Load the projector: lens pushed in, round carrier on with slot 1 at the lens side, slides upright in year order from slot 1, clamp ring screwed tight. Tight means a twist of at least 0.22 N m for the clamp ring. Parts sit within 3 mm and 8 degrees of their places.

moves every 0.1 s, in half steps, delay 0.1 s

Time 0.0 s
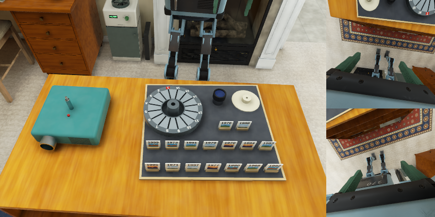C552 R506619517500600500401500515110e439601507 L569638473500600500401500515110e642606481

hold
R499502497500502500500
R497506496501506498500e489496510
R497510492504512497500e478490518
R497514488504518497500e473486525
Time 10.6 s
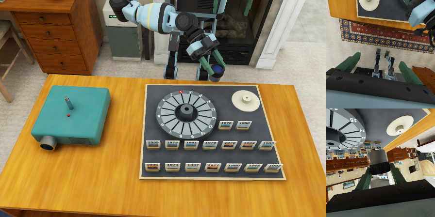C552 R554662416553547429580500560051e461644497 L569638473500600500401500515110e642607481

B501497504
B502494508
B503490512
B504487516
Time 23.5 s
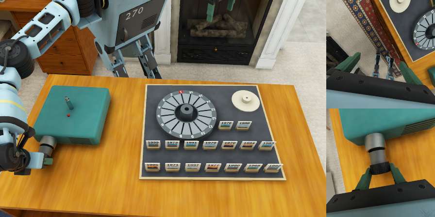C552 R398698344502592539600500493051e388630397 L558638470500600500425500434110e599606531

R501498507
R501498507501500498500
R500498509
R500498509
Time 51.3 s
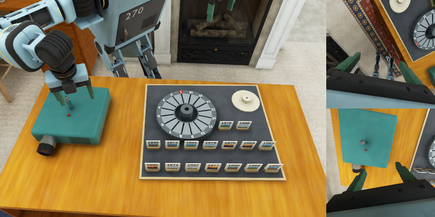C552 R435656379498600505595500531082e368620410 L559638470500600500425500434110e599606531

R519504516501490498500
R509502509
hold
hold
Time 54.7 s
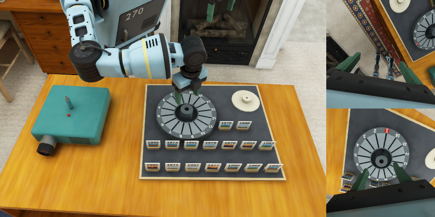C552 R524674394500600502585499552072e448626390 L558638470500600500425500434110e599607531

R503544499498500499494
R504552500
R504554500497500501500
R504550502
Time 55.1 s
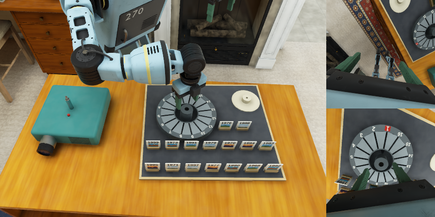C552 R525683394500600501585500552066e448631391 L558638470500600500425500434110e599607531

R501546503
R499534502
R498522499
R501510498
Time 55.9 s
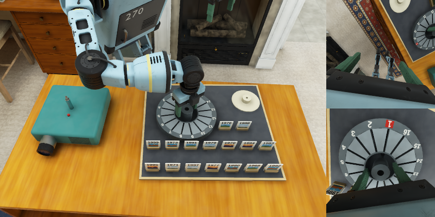C552 R525694394500600500585500552066e448636392 L558638470500600500425500434110e599607531

R502506496500500500460
R504506497500500500460
R501502498500500500460
R500502500500500500490
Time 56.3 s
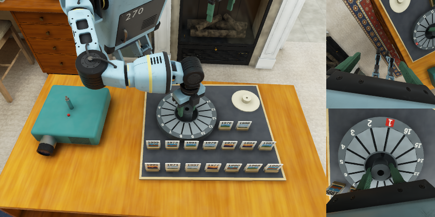C552 R525695394500600500585500552047e449636392 L558638470500600500425500434110e599607531

R500502500500500500490
R500502500500500500490
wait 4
R500496500
R501488498
R501474498
R503460499
R500448500
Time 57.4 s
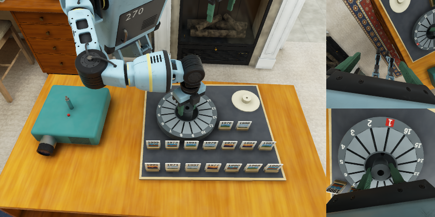C552 R525691394499600500585500552047e449635392 L559638470500600500425500434110e599607531

R499444502e499468497
R501442503
R504442502
R503450504
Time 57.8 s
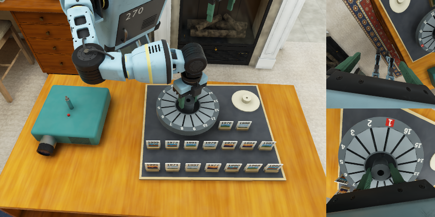C552 R526680394500600500585500552047e449629391 L558638470500600500425500434110e599606531

R500456500
R498468499
R499480497
hold
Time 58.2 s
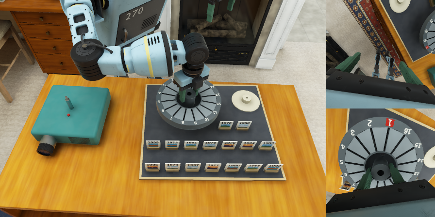C552 R526672394500600500585501552047e449625391 L558638470500600500425500434110e599606531

hold
hold
R494496499500496500500
R487492498501490498500
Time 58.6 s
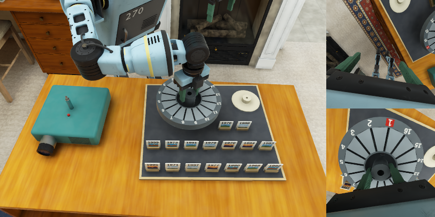C552 R526672394500600500585500553047e449625391 L559638470500600500425500434110e599606531

R477488498501484498500
R466484497500478500500
R457482497500472500500
R452482499500468500500
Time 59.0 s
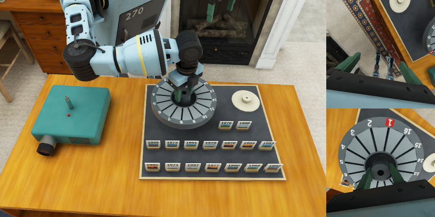C552 R520669393500600500577500564047e444624390 L559638470500600500425500434110e599606531

R449482500502466501500
R449480500502466501500
R450476498500466500500
R448474497500466500500
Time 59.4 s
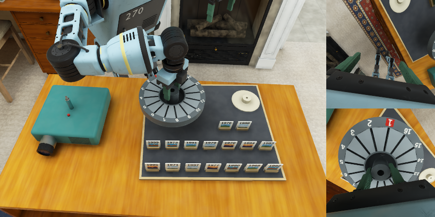C552 R509665393500600501558499582047e434623388 L558638470500600500425500434110e599606531

R449478495500466500500
R451482496500468500500
R452482499500468500500
R453480502500466500500
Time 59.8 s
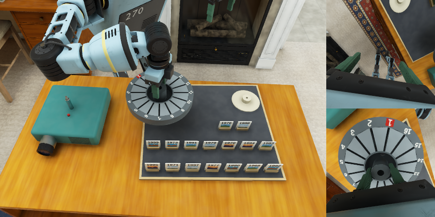C552 R498661392500600500536500593047e424622388 L558638470500600500425500434110e599607531

R453484502500466500500e455490505
R453488500500466500500
R454494498500468500500
R456498499502468501500
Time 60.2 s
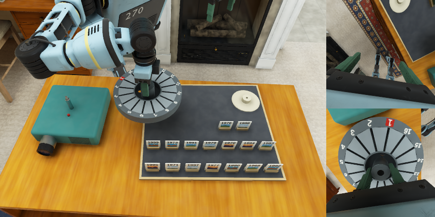C552 R488659392501600500510500600047e413620388 L558638470500600500425500434110e599606531

R458494500500466500500
R456492499500466500500
R456494499499466502500
R456496499499468502500
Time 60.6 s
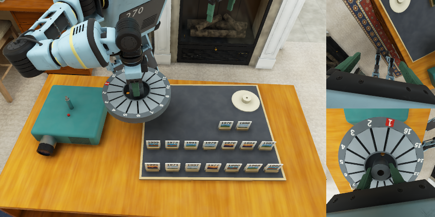C552 R478658391500600501484499599047e404621390 L558638470500600500425500434110e599606531

R457498502500468500500
R456496503500468500500
R456496503500466500500
R457498502502466501500
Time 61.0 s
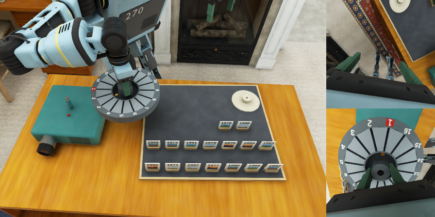C552 R469658392500600500460500592047e395621393 L558638470500600500425500434110e599606531

R457498502502466501500
R455496501500468500500
R453494500500468500500
R453494500500466500500
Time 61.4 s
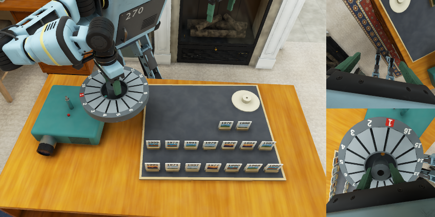C552 R459658392500600500438500579047e386621398 L558638470500600500425500434110e599606531

R454494498500466500500
R456494499500466500500
R458496500500468500500
R458496500500468500500
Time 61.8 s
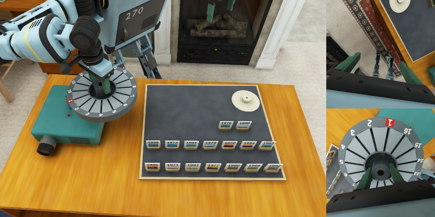C552 R448657391500600500418500558047e375621405 L558638470500600500425500434110e599606531

R458496500500466500500
R460496501500466500500
R461498503500466500500
R461498503500468500500
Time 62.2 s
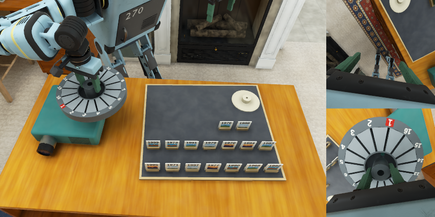C552 R441657391500600500407500538047e369620410 L558638470500600500425500434110e599606531

R461498503500468500500
R461496503500466500500
R459496502500466500500e471504533
R459498502500468500500
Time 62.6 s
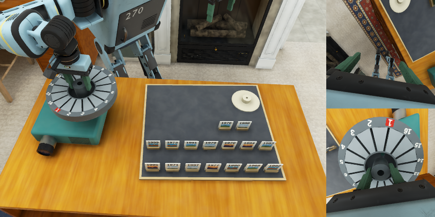C552 R432656392500600500401500513047e362619417 L558638470500600500425500434110e599606531

R458498504500468500500
R460498505500466500500
R462500504500466500500
R465502503500468500500
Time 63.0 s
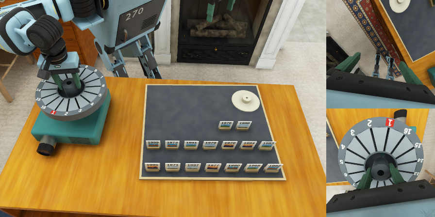C552 R423657392501600500401501487047e356620425 L558638470500600500425500434110e599607531

R469506500500474500500
R473512500500480500500e487506523
R484512501500488500500
R493510501500494500500
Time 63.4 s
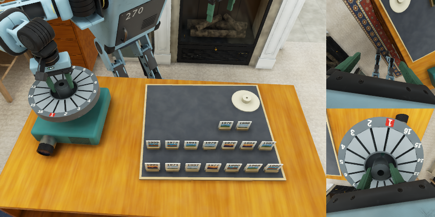C552 R417659393501600501405501469047e352620431 L558638470500600500425500434110e599606531

R497508501
hold
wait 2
R499498502
R497500507
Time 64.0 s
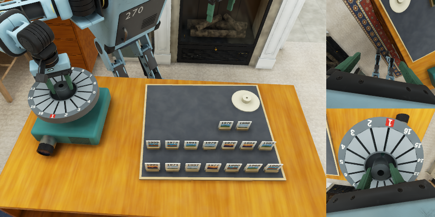C552 R416660393501600501405501468047e351620432 L558638470500600500425500434110e599606531

R496502509
R497504505
R499506502
R500506500
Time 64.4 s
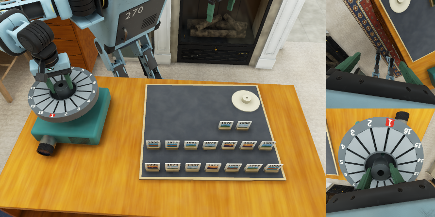C552 R416661394501600501405501468047e351620434 L558638470500600500425500434110e599606531

R499506502
R501508503
R502510501
R502508501
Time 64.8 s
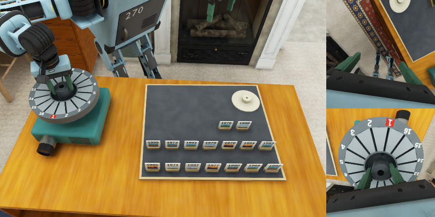C552 R416663394501600501405501468047e350620434 L558638470500600500425500434110e599606531

R500506500500498500500
hold
hold
hold
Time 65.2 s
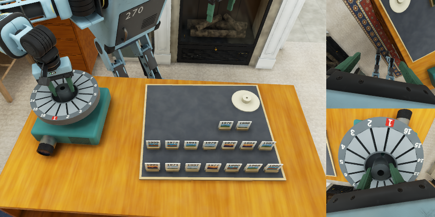C552 R416665394501600501406501467047e350620434 L558638470500600500425500434110e599606531

hold
R500498500500502500500
R501500498
hold
R501500498
R500502500
